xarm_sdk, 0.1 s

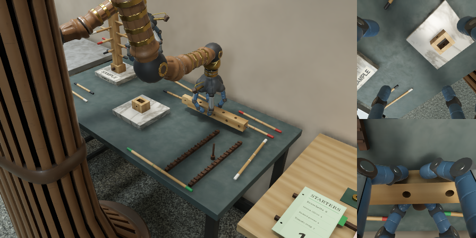R 604 -283 825, 0 1 -100, 82 57 1, 43, tips 0 -31 177, 27 -7 175, -7 32 176, -32 10 175. L 570 42 1052, 7 -4 -100, -17 -99 3, 156, tips 0 91 179, 85 0 179, 0 -85 179, -85 0 179. Camera -573 -856 1657, 70 44 -56, 53 -84 1
right.set_servo_cartesian([603.9, -283.2, 824.9, 179.6, -0.1, 125.1])
right.set_gripper_position(188)
right.move_thumb(0.0, -31.2, 176.6)
right.move_index(27.2, -7.0, 174.6)
right.move_middle(-6.6, 31.7, 175.6)
right.move_ring(-32.0, 10.3, 175.5)
left.set_servo_cartesian([569.7, 42.3, 1052.0, 178.2, -4.3, -9.4])
left.set_gripper_position(680)
left.move_thumb(0.0, 90.8, 179.2)
left.move_index(85.2, 0.0, 179.0)
left.move_middle(0.0, -85.2, 179.0)
left.move_ring(-85.2, 0.0, 179.0)

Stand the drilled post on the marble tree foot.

right.set_servo_cartesian([603.6, -281.8, 844.9, 179.1, -1.2, 123.1])
right.set_gripper_position(121)
right.move_thumb(-1.0, -6.2, 162.5)
right.move_index(0.1, 19.9, 155.6)
right.move_middle(9.4, -0.3, 155.6)
right.move_ring(-0.6, -20.3, 154.1)
left.set_servo_cartesian([557.1, 48.5, 1048.5, 177.2, -7.4, -16.3])
left.set_gripper_position(608)
left.move_thumb(0.0, 82.8, 179.2)
left.move_index(73.2, 0.0, 179.0)
left.move_middle(0.0, -73.2, 179.0)
left.move_ring(-74.2, 0.0, 179.0)
